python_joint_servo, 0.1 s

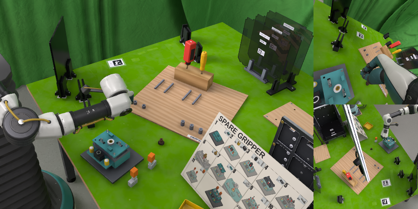R joints 3 56 82 -97 66 119, 420 -394 203, 2 -8 -100, 68 73 -5, 0, tips 15 45 124, 23 48 125, 6 48 125, -10 42 58, -22 41 52. Torso joints 451. Base. Camera -92 -1220 1088, 48 58 -66, 78 -62 3
arm.servo_j([0.055, 0.978, 1.437, -1.694, 1.157, 2.077])
arm.gripper.move(0.000)
arm.move_thumb(0.015, 0.045, 0.124)
arm.move_index(0.023, 0.048, 0.125)
arm.move_middle(0.006, 0.048, 0.125)
arm.move_ring(-0.010, 0.042, 0.058)
arm.move_little(-0.022, 0.041, 0.052)
torso.move(0.451)
base.move(0.000, 0.000, 0.000)

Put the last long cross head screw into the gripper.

arm.servo_j([-0.029, 1.007, 1.483, -1.660, 1.140, 1.975])
arm.move_thumb(0.015, 0.045, 0.123)
arm.move_index(0.023, 0.047, 0.125)
arm.move_ring(-0.010, 0.041, 0.061)
arm.move_little(-0.021, 0.040, 0.055)
